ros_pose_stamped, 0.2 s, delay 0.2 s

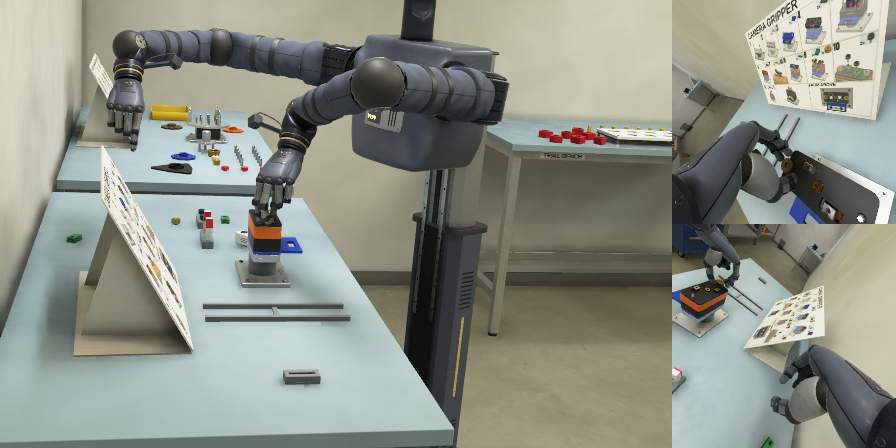R 579 -289 1088, 0 0 -100, 45 89 0, 10, tips 16 29 125, 15 65 125, 7 44 74, -10 40 66, -21 39 60. L 438 38 997, 0 0 -100, -86 -51 0, 24, tips 15 -28 124, 24 -67 126, 7 -67 125, -10 -40 66, -21 -39 59. Base. Camera 1465 1550 1490, -60 -76 -27, -79 60 8
right_pose: {position: {x: 0.5794, y: -0.2888, z: 1.0881}, orientation: {x: 0.234, y: 0.972, z: 0.000, w: 0.000}}
right_gripper: {position: 0.0101}
right_thumb: {thumb_x: 0.0156, thumb_y: 0.0293, thumb_z: 0.1246}
right_index: {index_x: 0.0153, index_y: 0.0648, index_z: 0.1254}
right_middle: {middle_x: 0.0067, middle_y: 0.0439, middle_z: 0.0737}
right_ring: {ring_x: -0.0098, ring_y: 0.0403, ring_z: 0.0660}
right_little: {little_x: -0.0211, little_y: 0.0387, little_z: 0.0599}
left_pose: {position: {x: 0.4384, y: 0.0380, z: 0.9966}, orientation: {x: -0.869, y: 0.495, z: -0.002, w: 0.001}}
left_gripper: {position: 0.0244}
left_thumb: {thumb_x: 0.0154, thumb_y: -0.0275, thumb_z: 0.1239}
left_index: {index_x: 0.0239, index_y: -0.0667, index_z: 0.1258}
left_middle: {middle_x: 0.0066, middle_y: -0.0672, middle_z: 0.1253}
left_ring: {ring_x: -0.0097, ring_y: -0.0402, ring_z: 0.0659}
left_little: {little_x: -0.0214, little_y: -0.0390, little_z: 0.0593}
base: {forward: 0.0000, left: 0.0000, turn_left: 0.000}

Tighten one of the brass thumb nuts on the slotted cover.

right_pose: {position: {x: 0.5789, y: -0.2889, z: 1.0878}, orientation: {x: 0.234, y: 0.972, z: 0.000, w: 0.000}}
right_gripper: {position: 0.0105}
right_thumb: {thumb_x: 0.0157, thumb_y: 0.0291, thumb_z: 0.1247}
right_index: {index_x: 0.0152, index_y: 0.0640, index_z: 0.1246}
right_middle: {middle_x: 0.0067, middle_y: 0.0440, middle_z: 0.0739}
right_ring: {ring_x: -0.0099, ring_y: 0.0401, ring_z: 0.0653}
right_little: {little_x: -0.0208, little_y: 0.0386, little_z: 0.0599}
left_pose: {position: {x: 0.4381, y: 0.0380, z: 0.9964}, orientation: {x: -0.868, y: 0.496, z: -0.001, w: 0.001}}
left_gripper: {position: 0.0156}
left_thumb: {thumb_x: 0.0154, thumb_y: -0.0305, thumb_z: 0.1249}
left_index: {index_x: 0.0239, index_y: -0.0597, index_z: 0.1253}
left_middle: {middle_x: 0.0066, middle_y: -0.0622, middle_z: 0.1253}
left_ring: {ring_x: -0.0097, ring_y: -0.0404, ring_z: 0.0655}
left_little: {little_x: -0.0215, little_y: -0.0390, little_z: 0.0587}
base: {forward: 0.0001, left: 0.0000, turn_left: 0.000}
